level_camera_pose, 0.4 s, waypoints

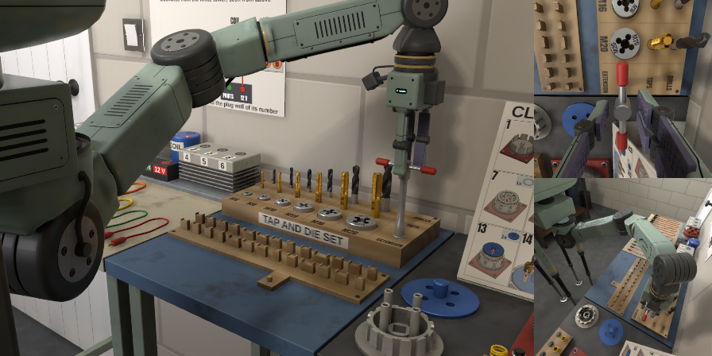R 231 246 878, 0 100 0, 61 0 79, 33. Base. Camera 416, 0 30 95, 100 -1 0
R558562469500600500561500579033 B500500500

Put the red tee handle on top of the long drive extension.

R556555469500600500561500579033
